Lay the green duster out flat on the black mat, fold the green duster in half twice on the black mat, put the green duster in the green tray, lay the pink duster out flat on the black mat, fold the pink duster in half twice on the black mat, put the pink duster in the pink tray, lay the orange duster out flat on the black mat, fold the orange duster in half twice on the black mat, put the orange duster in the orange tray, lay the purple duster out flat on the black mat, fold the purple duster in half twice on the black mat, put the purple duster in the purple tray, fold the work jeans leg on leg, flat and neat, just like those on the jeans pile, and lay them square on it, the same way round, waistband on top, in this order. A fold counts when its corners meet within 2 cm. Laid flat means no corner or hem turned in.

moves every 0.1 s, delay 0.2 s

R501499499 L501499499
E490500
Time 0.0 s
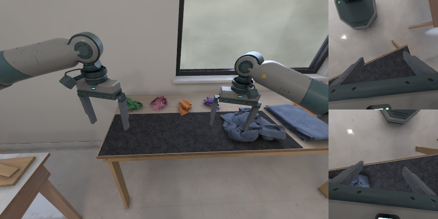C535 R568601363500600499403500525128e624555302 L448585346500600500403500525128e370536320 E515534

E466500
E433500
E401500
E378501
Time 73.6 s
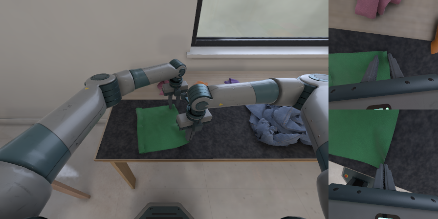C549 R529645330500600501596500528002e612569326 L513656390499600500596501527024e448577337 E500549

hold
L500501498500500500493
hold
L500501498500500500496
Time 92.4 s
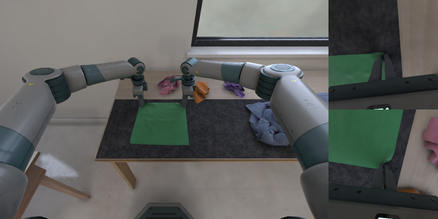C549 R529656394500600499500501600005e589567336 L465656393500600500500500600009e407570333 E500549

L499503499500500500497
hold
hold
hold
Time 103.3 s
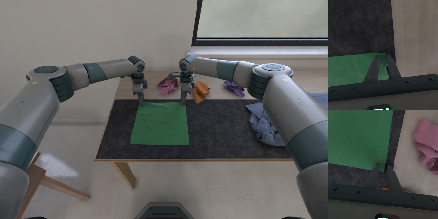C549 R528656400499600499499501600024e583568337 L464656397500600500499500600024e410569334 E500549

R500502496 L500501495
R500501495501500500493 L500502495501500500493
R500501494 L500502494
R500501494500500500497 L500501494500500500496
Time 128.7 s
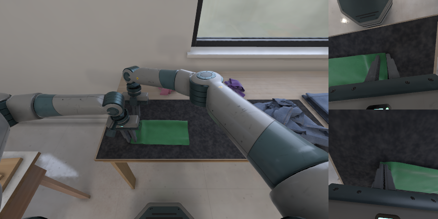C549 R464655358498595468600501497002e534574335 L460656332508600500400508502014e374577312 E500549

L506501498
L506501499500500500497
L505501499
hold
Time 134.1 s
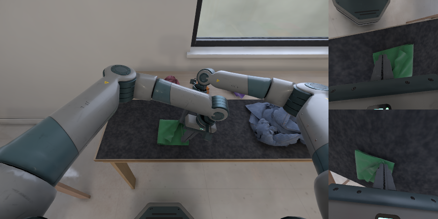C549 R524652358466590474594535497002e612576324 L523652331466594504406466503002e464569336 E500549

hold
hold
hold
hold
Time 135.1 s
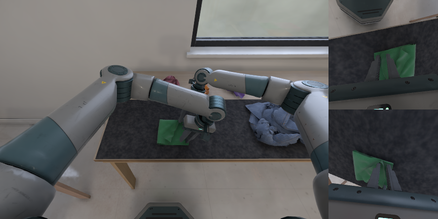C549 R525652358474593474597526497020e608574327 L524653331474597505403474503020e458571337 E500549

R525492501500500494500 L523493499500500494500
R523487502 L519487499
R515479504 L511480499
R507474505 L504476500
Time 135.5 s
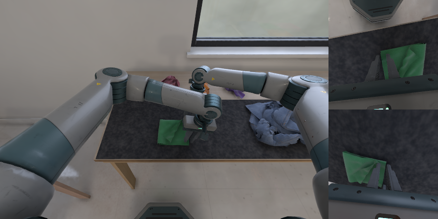C549 R532652358485595474599515497020e610570327 L531653331485599505401485503020e458571336 E500549

R502476504 L500476500e501484503
R501481503 L498481499
R500488501 L499488498
L499493499
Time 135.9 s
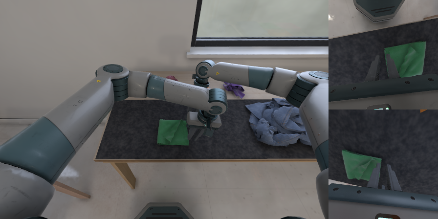C549 R535644360486595474599514497020e611567327 L533646331486599505401486503020e459567337 E500549

hold
hold
hold
R502497500502496500500 L495498501500503500506
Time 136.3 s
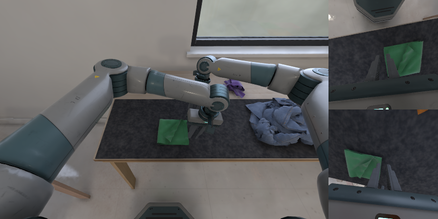C549 R535642360486595474599514497020e611565327 L533643331486599505401486503020e459565337 E500549

R505495501503491500500 L490497502500506499500
R509492503504486500500 L485497504499509499500
R511490504505483500500 L480497505498512498500
R513489505506480500500 L477497507498513498500
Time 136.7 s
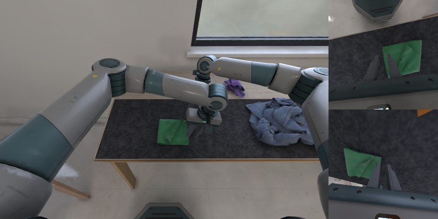C549 R537641361487596475599514505020e611565327 L530643332487599505401486508026e456564338 E500549

R514490505507479500500 L475498509498514498500
R515490505507479500500 L474498509498514498500
R515489505506479500500 L474498508498515498500
R515488505506479500500 L474497508498515497500
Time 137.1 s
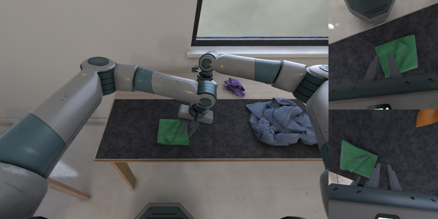C549 R541638363492598480595514527020e613562326 L523642335490599505403489522026e447564339 E500549

R515488505506479500500 L475497508498515497500
R515488505506478500500e508489496 L475496508498515497500
R515488506507478500500 L475496508498514498500
R514487506507479500500 L475496508498514498500
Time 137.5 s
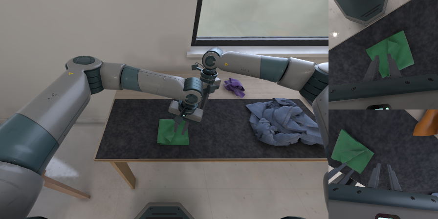C549 R546635365496599485586511549020e616559325 L516642338494600504408493538026e436563339 E500549

R514487506507479500500 L475497507498514498500e471494498
R514488505506479500500 L475498507498515498500
R514488506506479500500 L474498508498515498500
R514488506506479500500 L475497509498515498500
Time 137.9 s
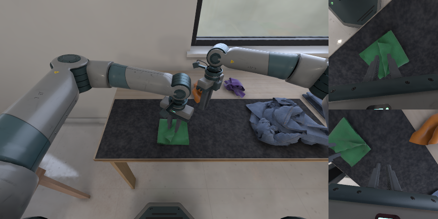C549 R551631368498600492572507569020e620556323 L508641340496600502415496552026e427561338 E500549

R514489506506479500500 L477496510498514498500
R511491504505482500500 L480496508498512498500
R508493503504487500500 L485497505499509499500
R504495502503492500500 L490498503
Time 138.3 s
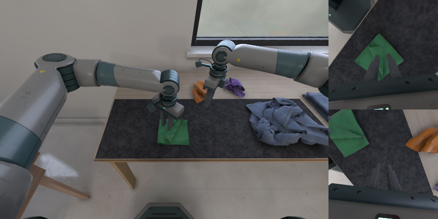C549 R555627370499600498555503583020e623554320 L501640343499600501424499565026e418560337 E500549

hold
L497499500500501500500
R500499499
hold
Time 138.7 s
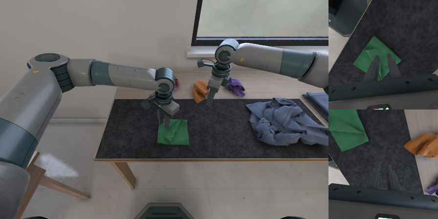C549 R557627371499600500549500587020e625553319 L498640344499600500427499569026e416560337 E500549

hold
L501503496500501500500
L504508493500502500500
L506516490500504500500
L506523490500505499500
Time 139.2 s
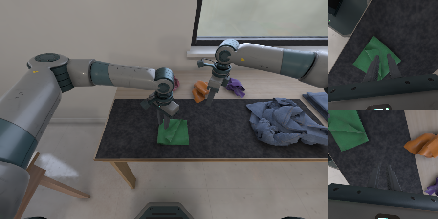C549 R557627371499600500549500587020e625553319 L499641344499600500428500569026e416561337 E500549

L505529491500505499500
L503530492500504500500
L501526495
L500520498
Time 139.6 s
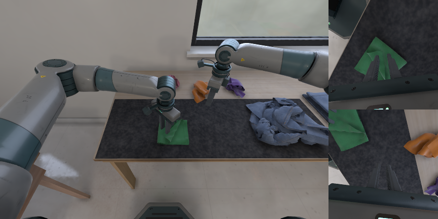C549 R557627371499600500549500587020e625553319 L501649341500600500432500573026e418566336 E500549

hold
L499506499
hold
hold
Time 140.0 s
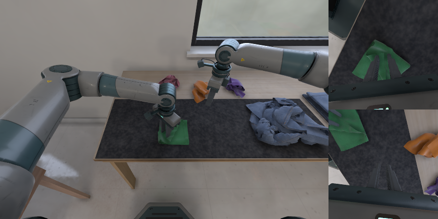C549 R557627371499600500549500587020e625553319 L501653341499600500432500573026e419569336 E500549

hold
L499499499
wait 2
L501499498500500500493
L502499497
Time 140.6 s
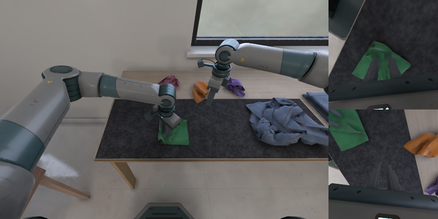C549 R557627371499600500549500587020e625553319 L501654341499600500432500573026e419570336 E500549

L504499495500500500493
L504500495
L504500495500500499496
L504500495
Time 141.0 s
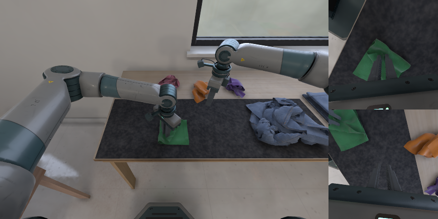C549 R557627371499600500549500587020e625553319 L502654340499600500432500574012e420570336 E500549

L503500495500500499497
L502500496
L501500497
hold
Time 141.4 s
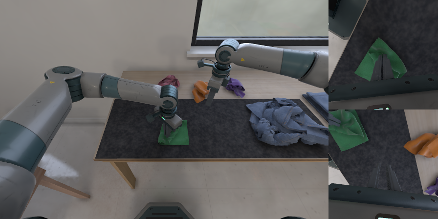C549 R557627371499600500549500587020e625553319 L503654339500600500432500573002e420570336 E500549

L500500498500500500497
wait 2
L501495498501497501500
L503491497501493502500
L507486496502489504500e517489504
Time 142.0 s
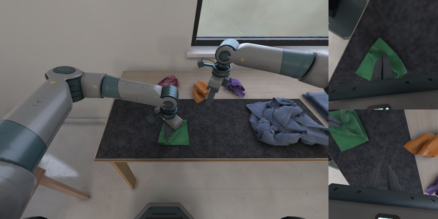C549 R557627371499600500549500587020e625553319 L503654339500600500432500573002e421570336 E500549

L511483496502485505500
L513482494502483506500
L514483493502482506500
L515485492503482506500
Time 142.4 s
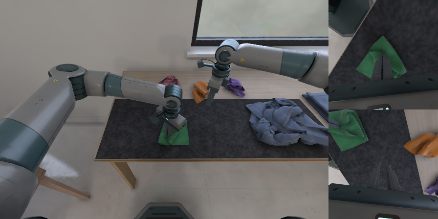C549 R557627371499600500549500587020e625554319 L506651338496600501424496565002e427568338 E500549

L516488491503482505500
L517491490503482505500
L517495490502482505500
L517498490502482506500
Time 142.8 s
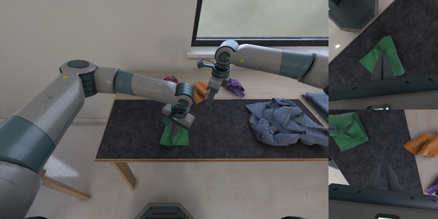C549 R557628371499600500549500587020e625554319 L511647335489599502413489548002e436566339 E500549

L516502491502482506500
L516505491503482506500
L514507492503482505500
L513510493503482505500
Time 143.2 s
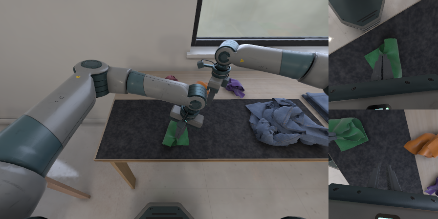C549 R557628371499600500549500587020e624554319 L516647333482598502406483530002e446567338 E500549

L511511493503482505500
L509512495502485504500
L507510496502489503500
L504506498501493502500e511502498
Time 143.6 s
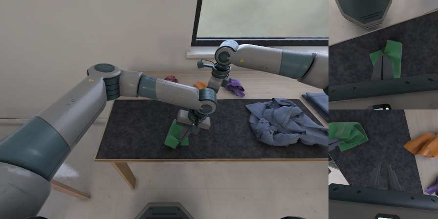C549 R556628371499600500549500587020e624554319 L521650331476597500403476511002e454570337 E500549

hold
hold
hold
hold
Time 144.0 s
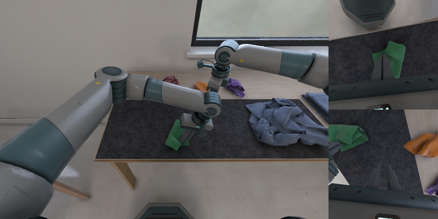C549 R556627371499600500549500587020e624554319 L522652330474596499404474503002e457571337 E500549

L497494500500503498500
L495489501500505496500
L491481503501509493500
L488477504500511491500
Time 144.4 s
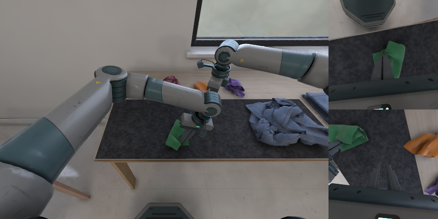C549 R556627371499600500549500587020e624554319 L522651330475597500403475505002e455570337 E500549

L484475505500513490500
L482476506500515489500
L479480507500516488500
L477484508500516488500
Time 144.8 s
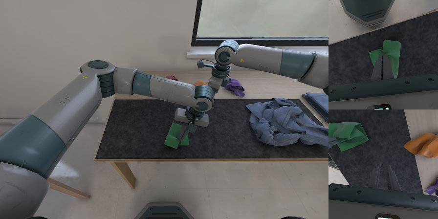C549 R556627371499600500549500587020e624554319 L518644332486599503403485518002e444566339 E500549

L476490509500516488500
L476496510500516488500
L476502509500517487500
L476507509500517487500
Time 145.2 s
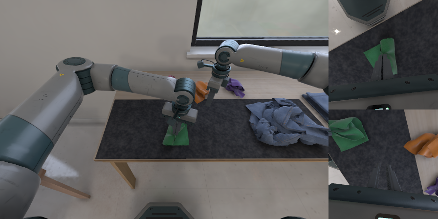C549 R557627371499600500549500587020e625554319 L511640335499600504406498535002e427564338 E500549

L477513507500516487500
L479517506500515488500
L481521506500515489500
L484524506500514490500
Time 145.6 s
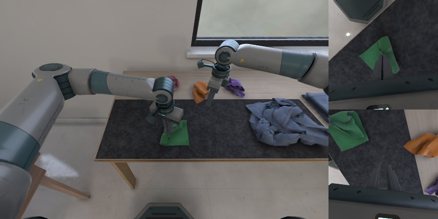C549 R557627371499600500549500587020e625554319 L504644338514599503414510551002e410569334 E500549

L488523505500511491500
L492519503501508493500
L495512501501505496500
hold
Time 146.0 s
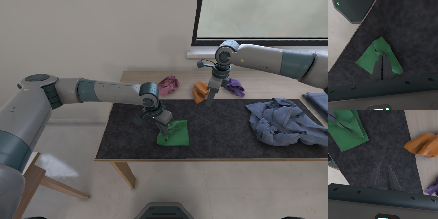C549 R557627371499600500549500587020e625554319 L500651340524597500423519561002e400575329 E500549

hold
hold
hold
L499500499500500500528
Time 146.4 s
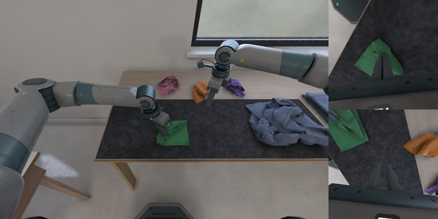C549 R557627371499600500549500587020e625554319 L499653340526597501425519563002e399576328 E500549

hold
hold
hold
hold
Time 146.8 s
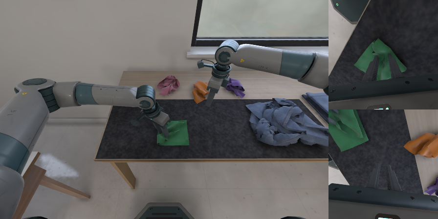C549 R557627371499600500549500587020e625554319 L499653340526597501425519563030e399576328 E500549

hold
L497493499500500503500e505490505
L495486500500500506500
L494477500500500510500
L493472501500500513500
L492469501500500515500
L491469502500500515500
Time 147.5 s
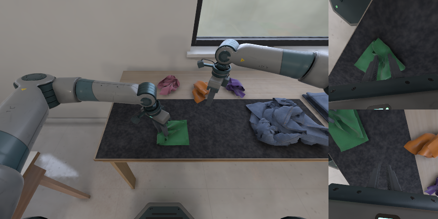C549 R557627371499600500549500587020e625553319 L498648340519598500424514563030e403569331 E500549

L492473502500500513500
L493479502500500510500
L495486501
L497493500
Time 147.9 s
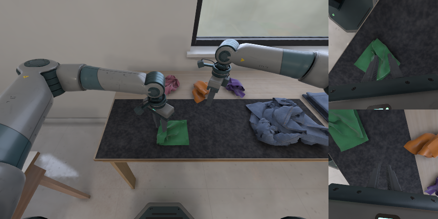C549 R557627371499600500549500587020e625553319 L495639341504600500423503563030e410561335 E500549

hold
L499498499500500501500
hold
hold
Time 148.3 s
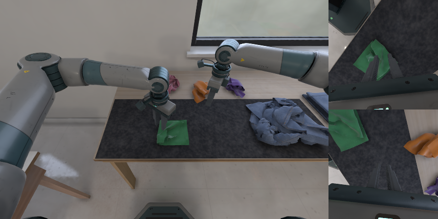C549 R557627371499600500549500587020e625553319 L495637342500600500423500563030e411559335 E500549

hold
R489502492500500500480 L489497500500498500500
R477507485 L477494502500495500500
R464513474 L463489504500492500500
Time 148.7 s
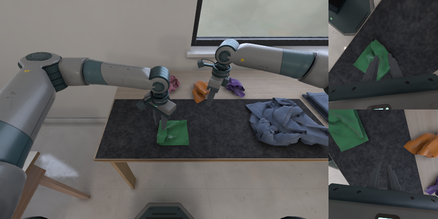C549 R557627371499600500549500587019e625554319 L495636342500600500423500563030e411559335 E500549

R455517467 L453486505500490500500e456490485
R449518463 L447485506500488500500
R446518463 L446484507500488500500
R444518464 L445484507500487500500
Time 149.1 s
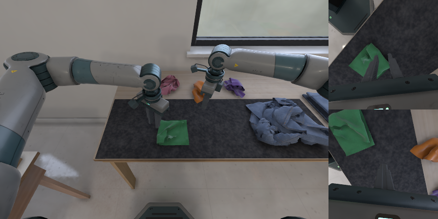C549 R546631363499600500549500587000e619557323 L484634343500600500417500556030e399556331 E500549

R443519464e461514521 L445484507500487500500
R441519464 L444484507500487500500
R442519464 L445484506500488500500
R450516469 L454486504500490500500e465490476
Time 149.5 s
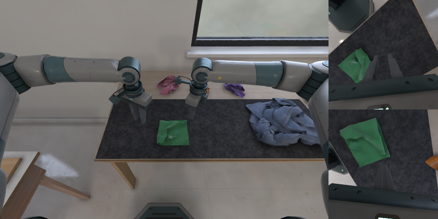C549 R529638352500600500549500587000e608561329 L467629345500600500410500544030e383554323 E500549

R463512476 L466489503500492501500
R478507485 L480493502
hold
hold
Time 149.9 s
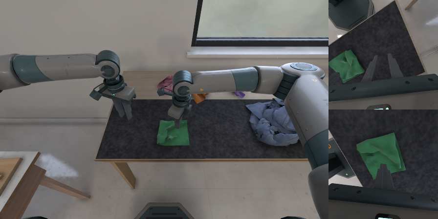C549 R514643343500600500549500587000e597566334 L453626347500600500406500534030e374551316 E500549

L500498499
L500498499500500500500
hold
L501499499
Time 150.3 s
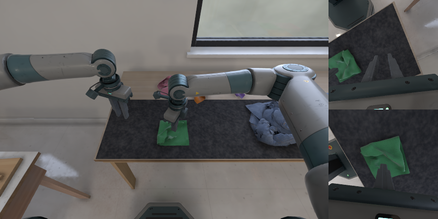C549 R512644342499600500549500587000e596566334 L451625347499600500406499533030e373551316 E500549

hold
hold
hold
R501499499 L501499499
R502499499 L502499499
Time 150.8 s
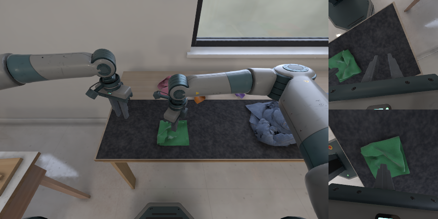C549 R512644342499600500549500587000e596566334 L451625347500600500406500533030e373551316 E500549

hold
L502499499
hold
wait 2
R499507498
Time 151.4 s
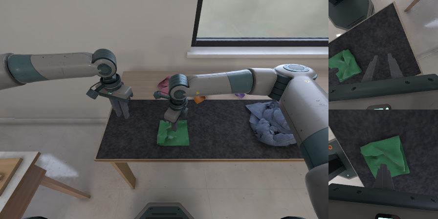C549 R513644342499600500549500587000e596566334 L452625347500600500406500533030e374551316 E500549

R497515497
R497525496
R497530497
R499528498
R500521499
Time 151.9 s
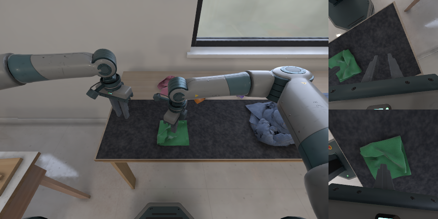C549 R512649341499600500549500587000e595570334 L452625347500600500406500533030e374551316 E500549

R500512500
R500505500
hold
hold
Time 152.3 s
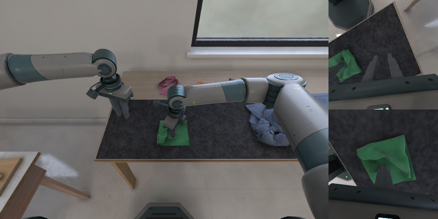C549 R512656341499600500549501587000e595574333 L452625347500600500406500533030e374551316 E500549

hold
R503500497500497500500
R505500495500494500500
R507499493500490500500
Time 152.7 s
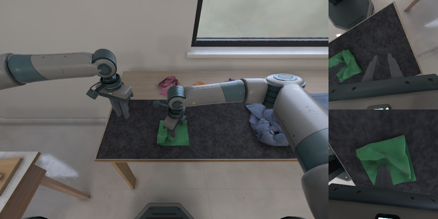C549 R512656341499600500549500587000e595574333 L452625347500600500406500533030e374551316 E500549

R509499491500487500500
R511499491500486500500
R512499492500485500500
R513498492500484500500
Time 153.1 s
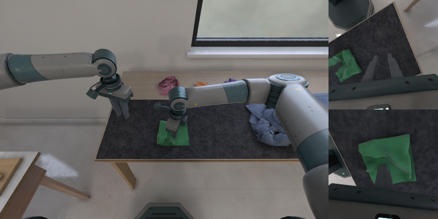C549 R514656339499600500537500593000e597573332 L452625347500600500406500533030e374551316 E500549

R513498493500484500500
R514499493500484500500
R514499494500484500500
R514500494500484500500
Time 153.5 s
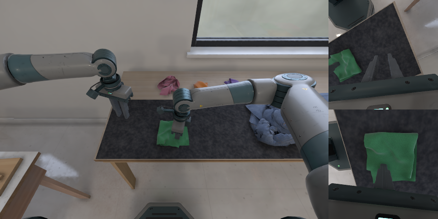C549 R518656337499600500521500598000e601572331 L452625347500600500406500533030e374551316 E500549

R513501495500485500500e511494497
R512501496500487500500
R509500497500490500500
hold
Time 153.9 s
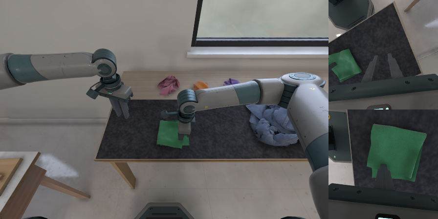C549 R522656336499600500504500600000e605570330 L452625347500600500406500533030e374551316 E500549

R504500498
hold
hold
hold
